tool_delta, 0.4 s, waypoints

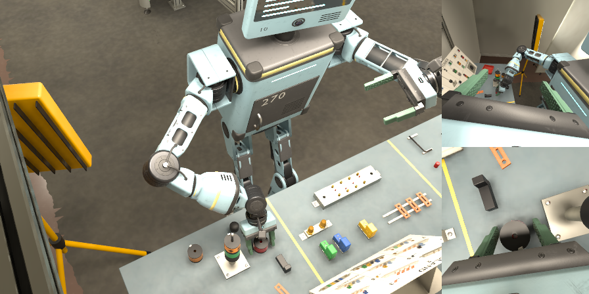R 113 1357 579, 15 92 -36, -93 0 -38, 71. L 387 804 729, -92 34 -19, -19 1 98, 110. Base. Camera 1376, -1 80 59, 100 2 0

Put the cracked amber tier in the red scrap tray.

R500511435498500504500 B500500500
